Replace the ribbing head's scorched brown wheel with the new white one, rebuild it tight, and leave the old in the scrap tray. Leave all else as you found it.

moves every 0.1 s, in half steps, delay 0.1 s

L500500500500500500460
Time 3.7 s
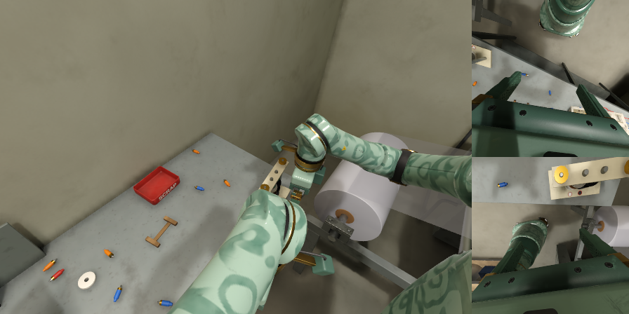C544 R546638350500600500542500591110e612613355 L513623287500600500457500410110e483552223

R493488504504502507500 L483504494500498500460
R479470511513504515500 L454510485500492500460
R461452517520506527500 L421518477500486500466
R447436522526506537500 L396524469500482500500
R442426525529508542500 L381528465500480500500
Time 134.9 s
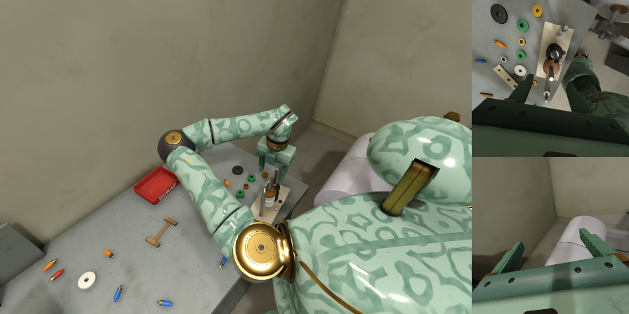C544 R648649425511534593599498489110e638694340 L534652384499600500585501447065e466602361

hold
hold
hold
L500524500
L500546500
L498562500
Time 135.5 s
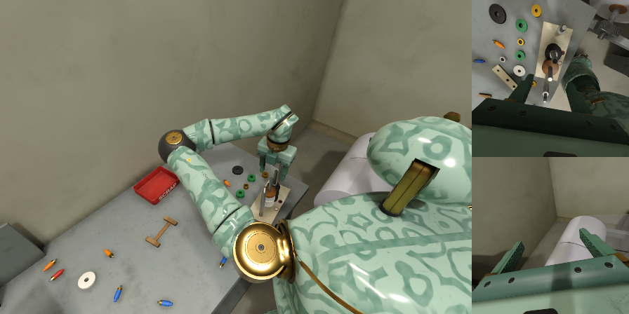C544 R648649425511534593599498489110e638694340 L535656384500600500585500447065e466605362

L499564498
L500564498
L500560498
L500548498
L500534498
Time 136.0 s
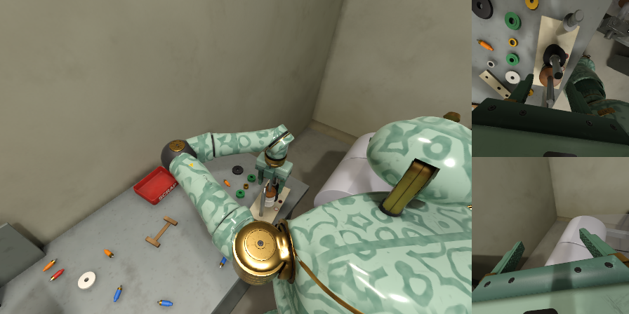C544 R648649425511534593599498489110e638694340 L534672384500600500585500447065e465614363

L500520500
L500512500
L500506500
hold
hold
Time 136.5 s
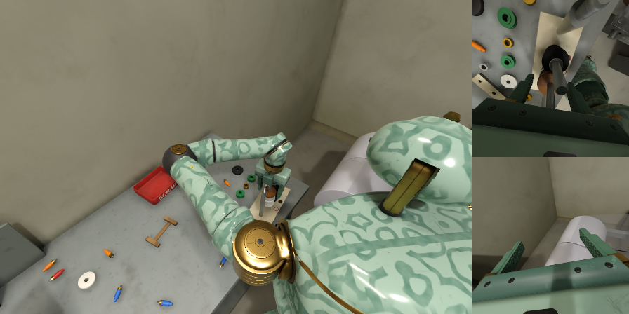C544 R648649425511534593599498489110e638694340 L535676384500600500585500447065e465616363

L500498498500498500460
L500498498500498500460
L500500498500500500460
L500500500500500500490
L498498500500500500490
L498498500500500500490
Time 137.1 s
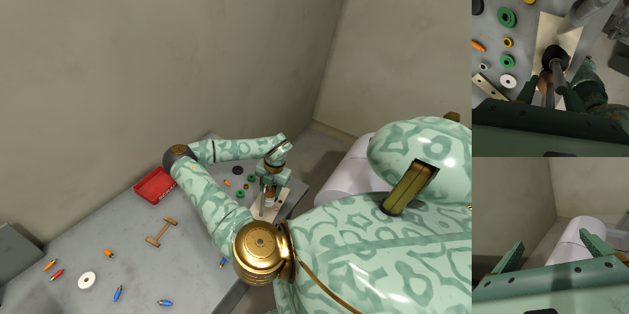C544 R648649425511534593599498489110e638694340 L535676384500600500585500448049e465616363

hold
L500500498
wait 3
L500470500
L500440500
L500418498
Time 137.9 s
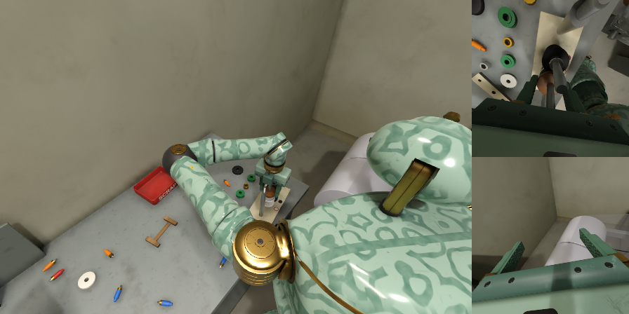C544 R648649425511534593599498489110e638694340 L535672384500600500585500448049e465613363

L500412498
L500420500
L500436500
L500464498
hold
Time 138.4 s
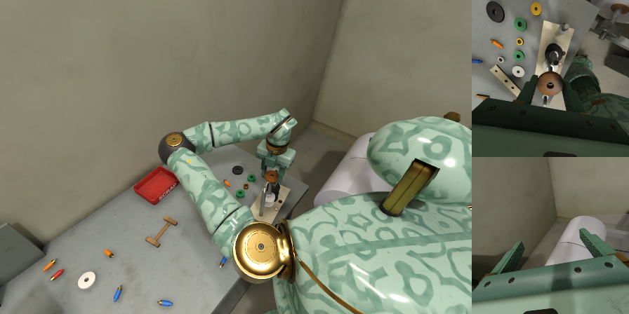C544 R648649425511534593599498489110e638694339 L534653384500600500585500448049e466602361

L500498500500500498500
L500500500
hold
hold
hold
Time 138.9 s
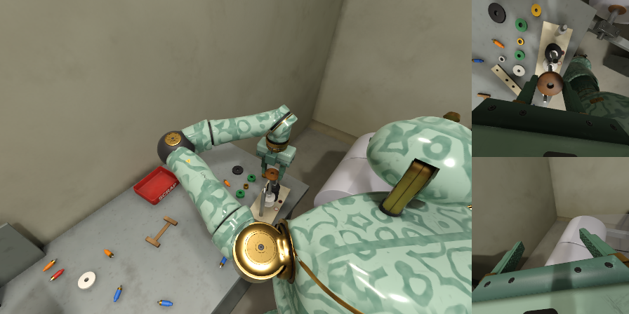C544 R648649425511534593599498489110e638694340 L534653384501600500585500448049e465603361

L474496504500510500500
L442496511500522500500
L411498518500534500500
L392502521500542500500
L384508521500546502500
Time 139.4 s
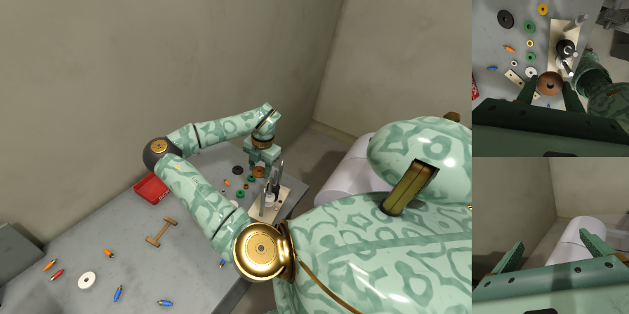C544 R648649425511534593599498489110e638694340 L518653387501600500571499430049e455603350

L381516523500546502500
L381524523500546502500
L381526523502546500500
L381528523502546500500
L381528523501546502500
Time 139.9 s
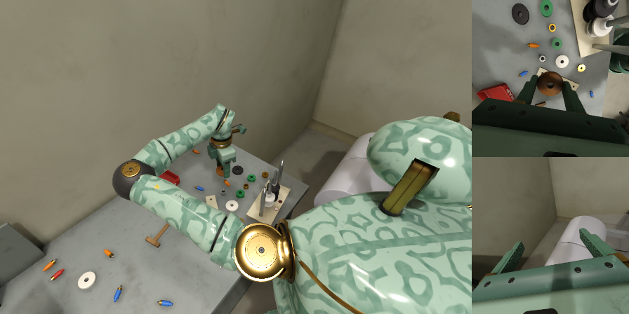C544 R648649425511534593599498489110e638694339 L487659394501600500536499407049e444606335

L381528523500546502500
L381528523500548502500
L381528523501548502500
L381528523502546500500
L379528522500546500500
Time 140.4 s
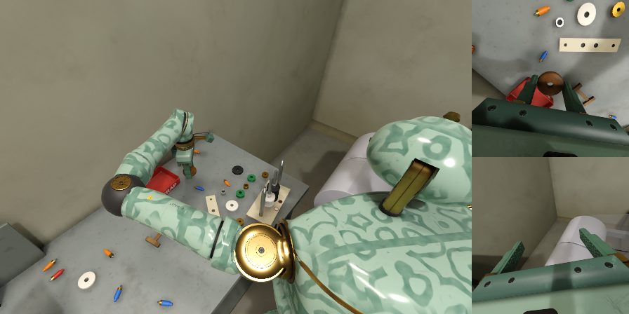C544 R648649425511534593599498489110e638694340 L456666400501600500494500400049e441610329

L381528523501546502500
L383528523501546502500
L388528522501544502500
L413538518501534502500
L442550511501524502500
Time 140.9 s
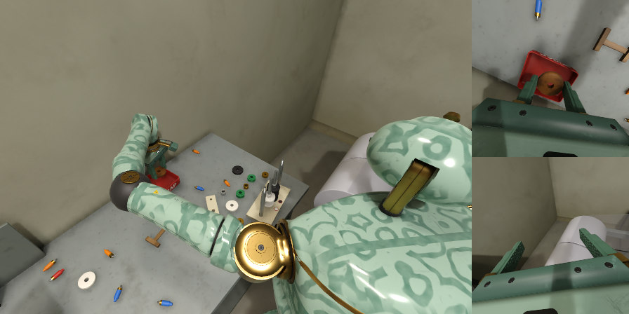C544 R648649425511534593599498489110e638694340 L427675406501600500456500410049e444613336

L472546506
L489536503
L500518502500500502500
L502506500
hold
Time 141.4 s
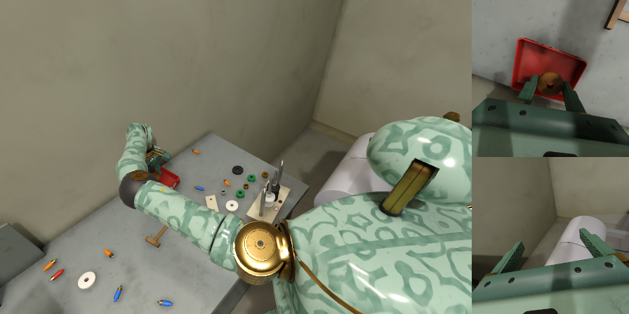C544 R648649425511534593599498489110e638694340 L423683407500600500452500412049e445616339

hold
hold
L506526491502502500500
L510552486502504500500
L507560489
L503552495
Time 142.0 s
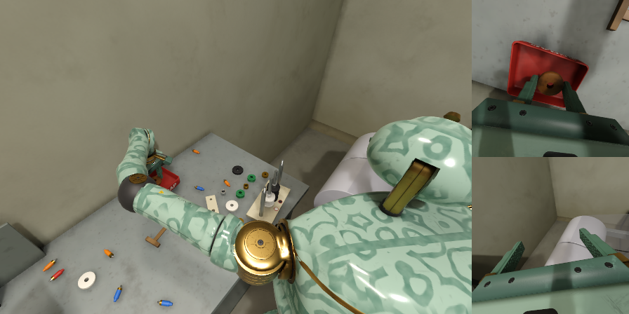C544 R648649425511534593599498489110e638694340 L424690406500600500450500413049e444620337

L502538499
L500522500
L500510500
hold
hold
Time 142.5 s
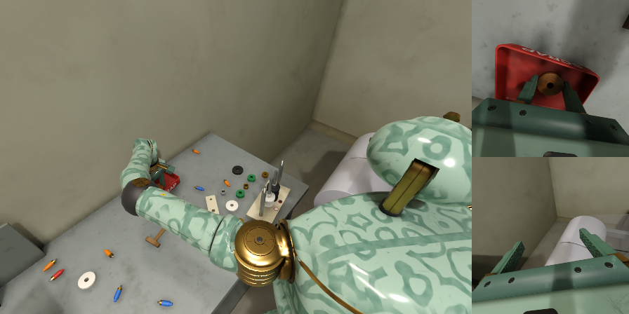C544 R648649425511534593599498489110e638694340 L425698405500600501450500413049e445623338

L500498498500500500514
L500498498500500500510
hold
hold
L500494500
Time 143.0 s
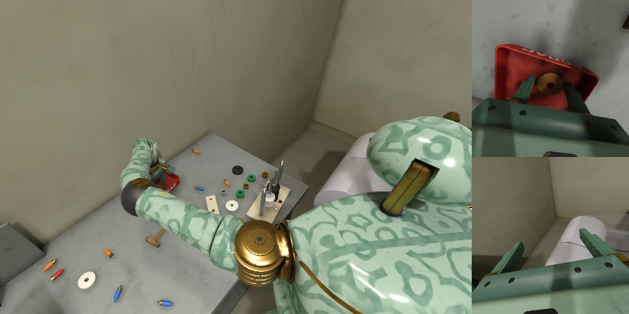C544 R648649425511534593599498489110e638694340 L425697405500600501450500413059e444622338

L500472500
L500446498
L498428489500494500500
L492426473500486500500e485460468
L479446441498472500500e477472441
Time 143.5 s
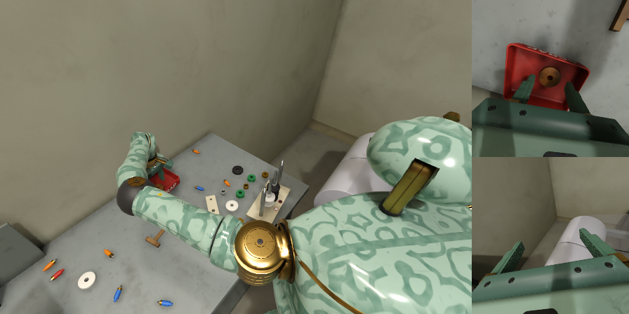C544 R648649425511534593599498489110e638694340 L424686404500600501453500412059e442616333

L470470412498458500500
L462484394500448500500
L460490385500444500500
L460492383498442500500
L458494383498442500506
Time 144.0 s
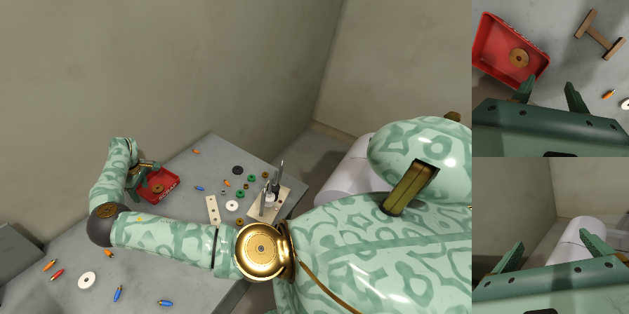C544 R648649425511534593599498489110e638693339 L415679380499600501493501400059e436618307

L458496383498444500500
L458498383500442500500e510542406
L458500383500442500500
L460504383498442500500
L459504381498442500500
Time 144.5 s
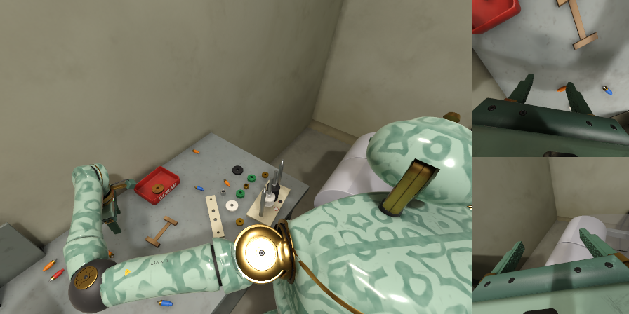C544 R648649425511534593599498489110e638694340 L404678350500600501543501410065e438627282

L459506381498442500500e525522432
L460508385498444500500e524522442
L461512396498448501500e524518450
L472528419498462501500e519516465
L484540449498476500500e512520482
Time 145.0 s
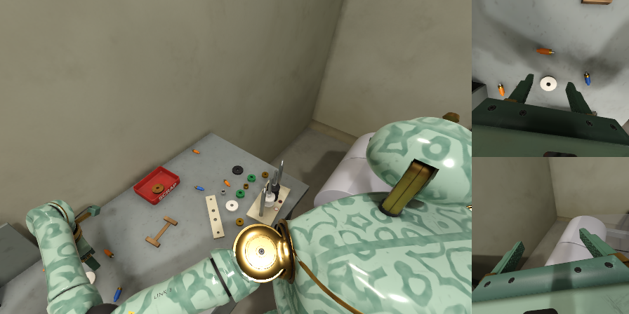C544 R648649425511534593599498489110e638694340 L393681321500600501581501442065e444633268

L492540475498488500500
L496532491
L500516498
hold
hold
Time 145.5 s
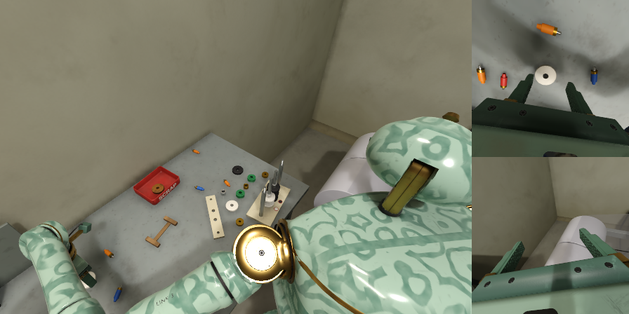C544 R648649425511534593599498489110e638694340 L392689316500600500585500448065e445636267

hold
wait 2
L491518504
L482538506
L485542504
L496534501
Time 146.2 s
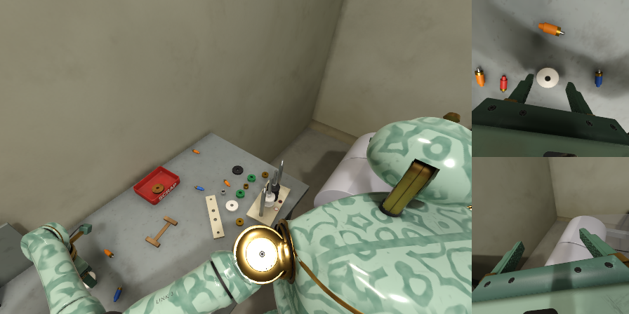C544 R648649425511534593599498489110e638694340 L390694317500600500585500448065e444637270

L500520500501500502500e504518501
L500512498
L500506500
hold
hold
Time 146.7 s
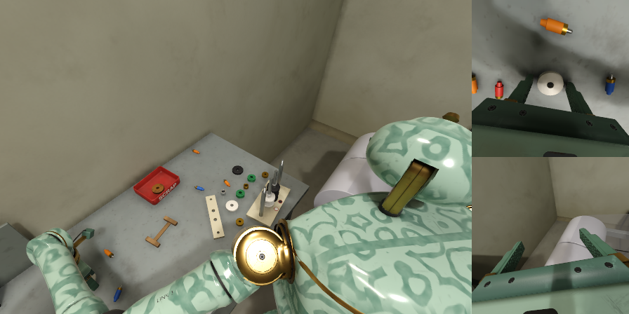C544 R648649425511534593599498489110e638694340 L389698317500600500585500448065e445639270

L500500498500500500460
L500500498500500500460
L500500500500500500460
L500498500500500500490
L500498500500500500490
L500498500500500500490
hold
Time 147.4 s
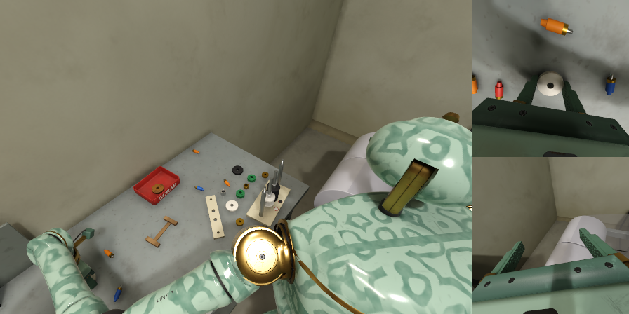C544 R648649425511534593599498489110e638694340 L389699317500600500585500448048e445639270

hold
L500500498
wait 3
Le498492500
Le495472497
L500498498e490458498
Le492458498
Le492458500
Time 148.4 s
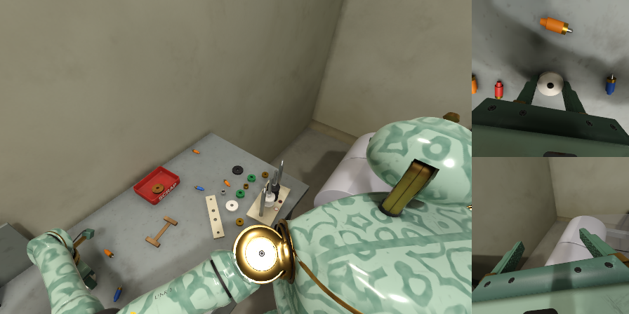C544 R648649425511534593599498489110e638694340 L389699317500600500585500448048e444634270

Re497498497 L498498500e493456504
L498496500e492458508
Le494458509
Le496456509
L500498498e495460511
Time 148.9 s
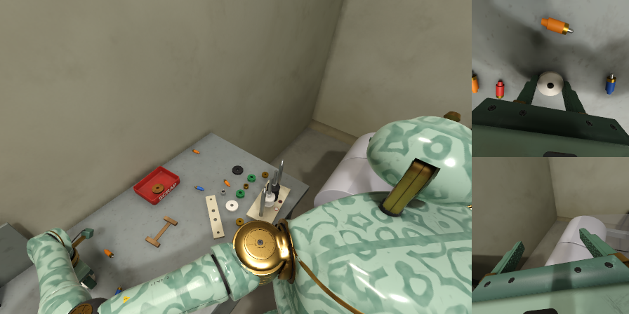C544 R648649425511534593599498489110e638694340 L389699317500600500585500448048e441621272

Le494462515
L498498500e496466516
L498498500500500502500e496466517
Le495466519
L500498500e497468520
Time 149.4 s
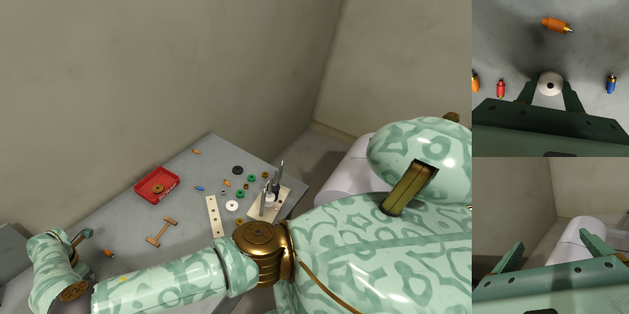C544 R648649425511534593599498489110e638694340 L389699317500600500585500448048e440612276

L500496500e497470520
Le499470520
Le498470524
L500498500e498474526
Le500474527
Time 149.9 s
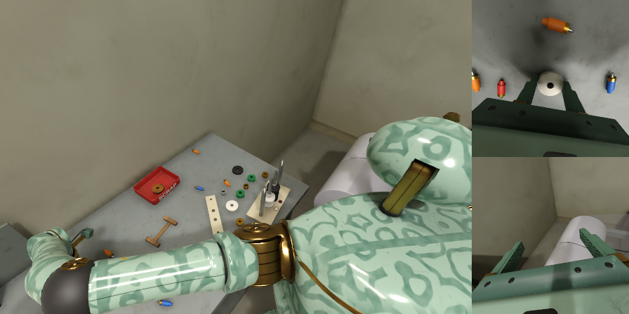C544 R648649425511534593599498489110e638694340 L390699317500600500585500448048e440604282

L500498500502500500500e499474529
L500498500e499482520
hold
hold
hold
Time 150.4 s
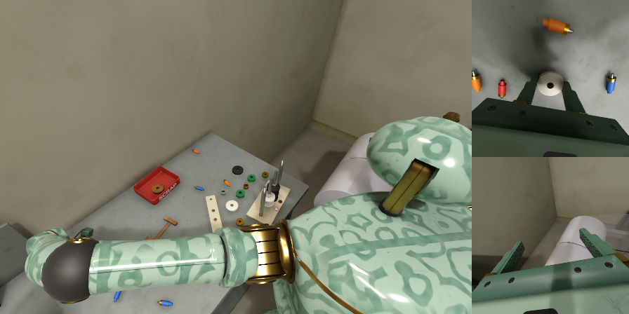C544 R648649425511534593599498489110e638694340 L389699317500600500585500448048e439600286

L502470500
L509440504
L535428517
L565438530
L591450542
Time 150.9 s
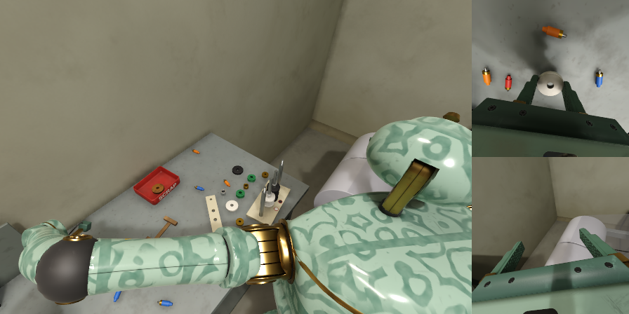C544 R648649424511534593599498489110e638694340 L394687320499600500585501448048e444589284

L607456550
L617460553
L617462553
L616464555
L616462555
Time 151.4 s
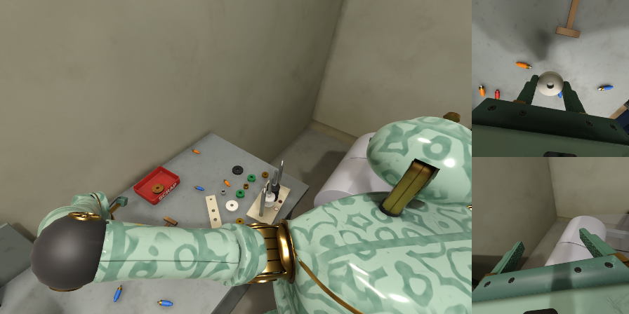C544 R648649425511534593599498489110e638694340 L423676333499600500585501448048e453574285

L614462554e522468511
L616462555
L617462553e506490510
L617462553e499500514
L616462555e490506524
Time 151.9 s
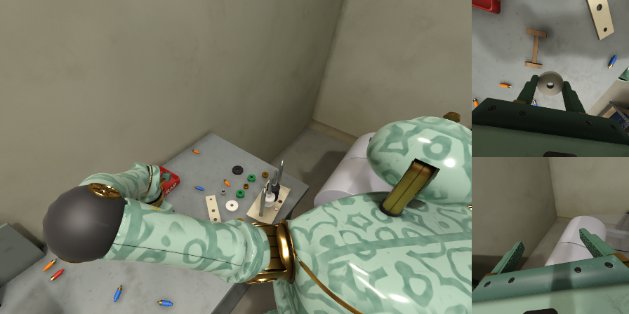C544 R648649425511534593599498489110e638694340 L453666346499600500585501448048e457568289

L616464555e482512539
L616462555
L616462555
L616462555
L616462555e514492586
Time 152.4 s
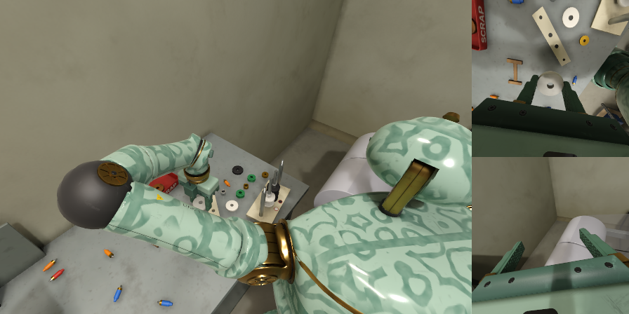C544 R648649425511534593599498489110e638694340 L483656360498600499585501448048e457566306

L616462555503500497500e509506591
L616464555e513514600
L618474555e525518611
L620488556501500496500e534526615
L613506552e540536615
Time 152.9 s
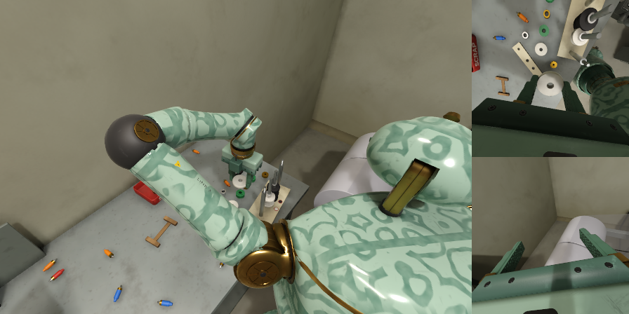C544 R648649424511534593599498489110e638694340 L513647374498600500585502448048e465568334

L600520545e541540602
L573522532e531540577
L546518521e512544554
L528512513e499542537
L515508508e496532524
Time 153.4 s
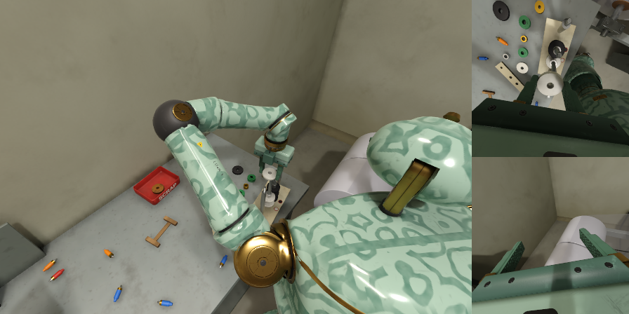C544 R648649425511534593599498489110e638694340 L533652383499600500585501448048e472578353

L507502504e495518511
Le497506503
hold
hold
hold
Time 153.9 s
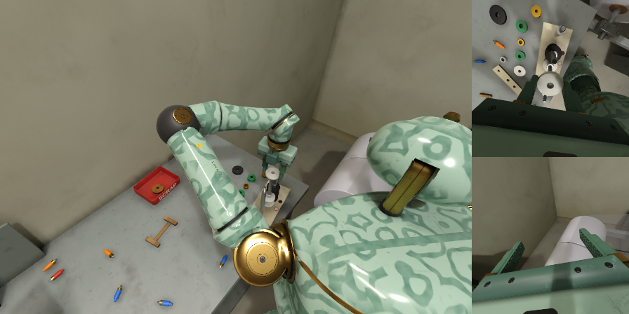C544 R648649425511534593599498489110e638694340 L534652384499600500585501448048e471580354

L499512498
L499526498499500498500
L498540500
L498548500
L500560498e497540522
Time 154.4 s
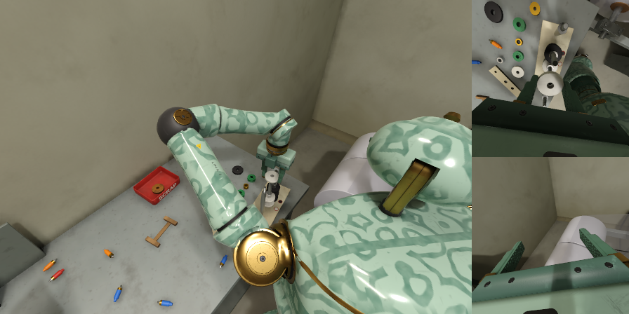C544 R648649425511534593599498489110e638694340 L534659384500600499585499448048e471584357

L502568499e500548527
L500566500e498550524
L500552500502500500500e500540518
L500534500e497530512
L500520498
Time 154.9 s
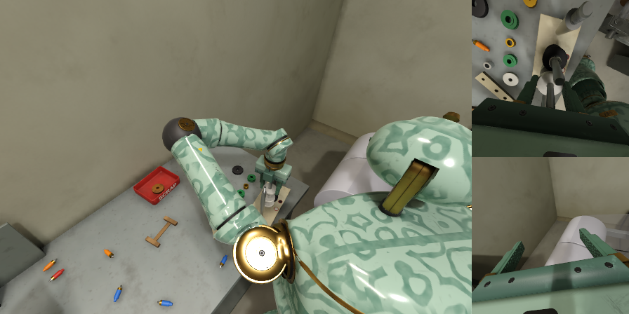C544 R648649425511534593599498489110e638694340 L534675384500600500585500448048e470595362

L500508498
hold
hold
L500500500500500500517
hold
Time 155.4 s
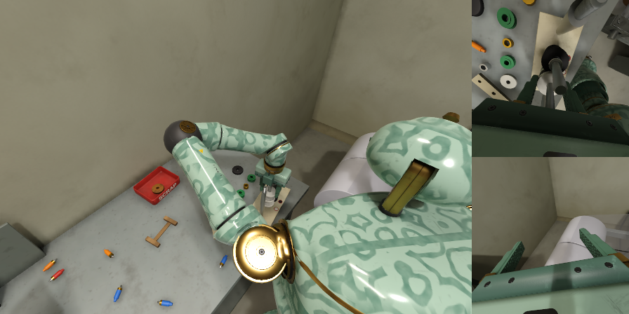C544 R648649425511534593599498489110e638694340 L534676384500600500585500448050e470596362

hold
hold
L500482498
L500456498
L500424500
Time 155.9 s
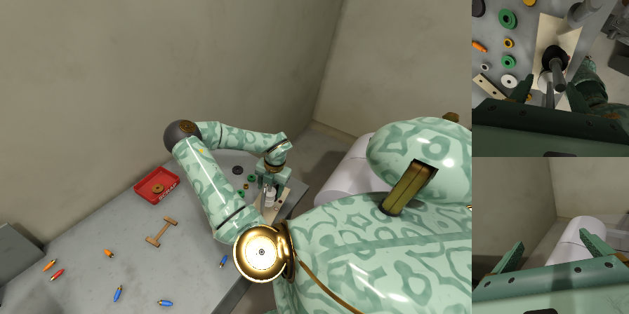C544 R648649425511534593599498489110e638694340 L534672384500600500585500448065e470593361

L500398500e492454471
L496396501
L485416504
L462452513
L430488526
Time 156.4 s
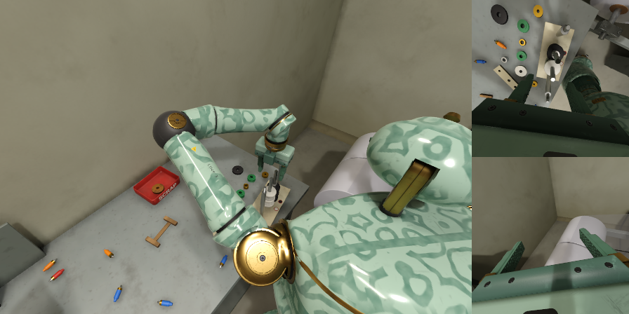C544 R648649425511534593599498489110e638694340 L530651385500600500585500448065e467583353

L405518535498500500472e450526467
L396540539e448538469
L397560537e455542475
L401572534e462546480
L411582530
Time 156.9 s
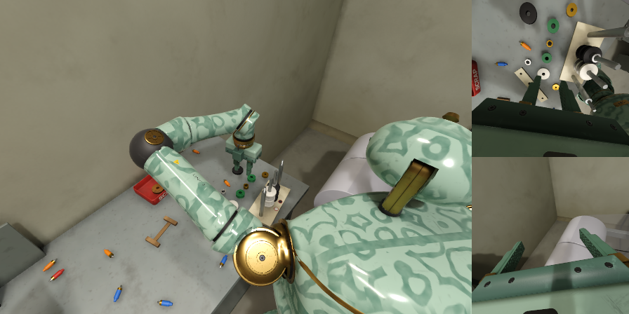C544 R648649425511534593599498489110e638694340 L505662395501600499585499448037e455593345

L424596527
L444600519
L469594511501500502500e501528515
L485572504
L496550501
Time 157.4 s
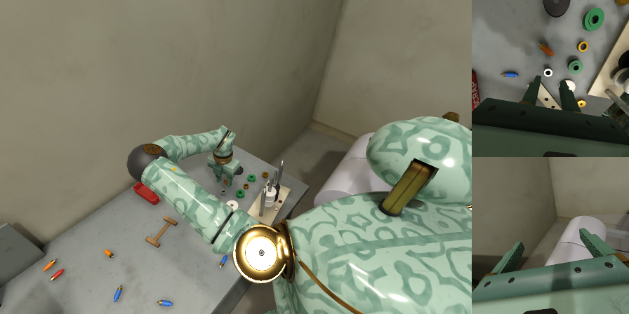C544 R648649425511534593599498489110e638694340 L492685400500600499585499448037e453602347

L500528500
L500512500e501500502
L500502498e502494500
hold
hold
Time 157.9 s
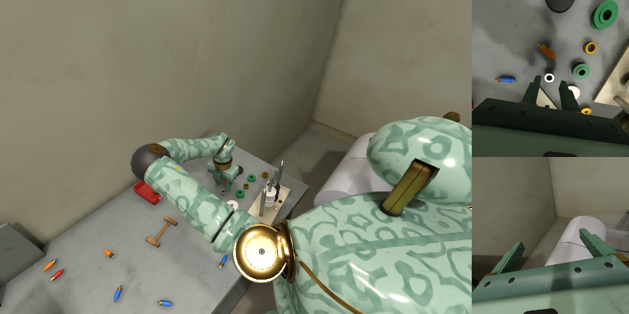C544 R648649425511534593599498489110e638693339 L492689400500600499585499448037e453603348

hold
L498520500502500500500
L499538498
L499540496e507506512
L499530498e508500510
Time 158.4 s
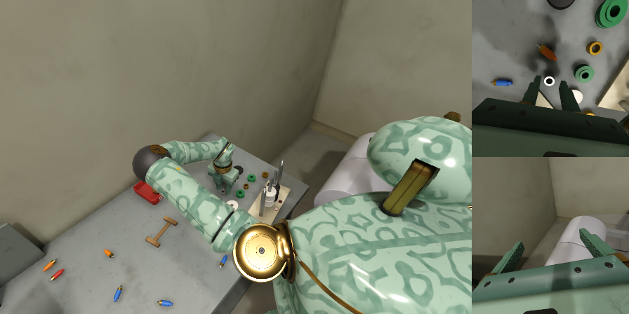C544 R648649425511534593599498489110e638693339 L492694400500600500585500448037e453604349

L500518500e508502510
L500510500
L500506498
hold
hold
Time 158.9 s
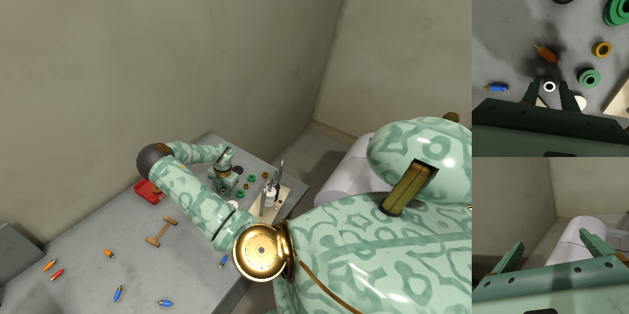C544 R648649425511534593599498489110e638694340 L492698400500600500585500448037e455605351

L500500498500500500463
hold
L500498500
hold
hold
hold
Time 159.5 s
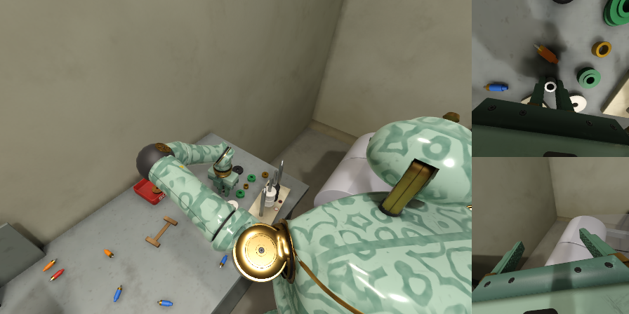C544 R648649425511534593599498489110e638694340 L492698400500600500585500448021e455605351

L500472498
L502442499
L511412497
L523396491e499452477
L543390486
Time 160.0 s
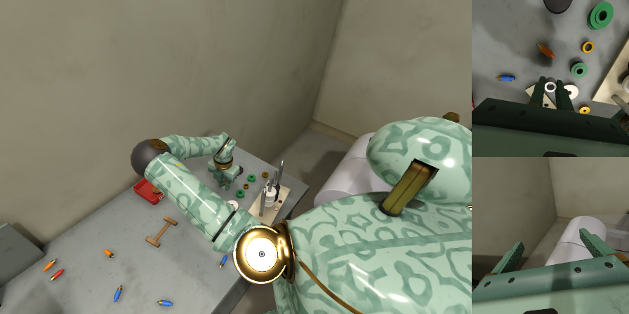C544 R648649425511534593599498489110e638694340 L494682399500600501585500448021e454596347

L559396477
L574406473
L583414471
L592426467e536456511
L597438464e543464519
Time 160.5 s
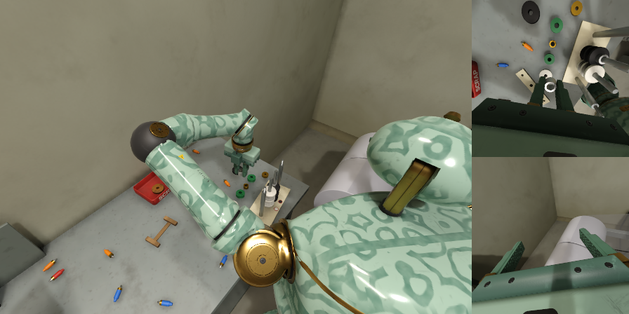C544 R648649425511534593599498489110e638694339 L513658392500600501585501448021e461583346

L595458465e541482528
L588476470e535496533
L566490475500498498500e528504529
L543498482e522500520
L525500490
